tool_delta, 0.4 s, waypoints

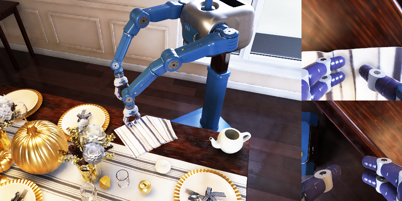R -202 1153 1280, 16 94 -31, -84 -4 -54, 28, tips 0 -23 146, 12 22 147, -12 22 146. L -140 1203 1089, 4 100 2, 89 -5 45, 18, tips 0 18 145, 12 -17 146, -12 -16 146. Camera 1220, -1 68 73, 100 2 0

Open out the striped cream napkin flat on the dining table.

R500501500500500500501t500500500i500500500m500500500 L500506494501500499506t500502500i500495501m500496500
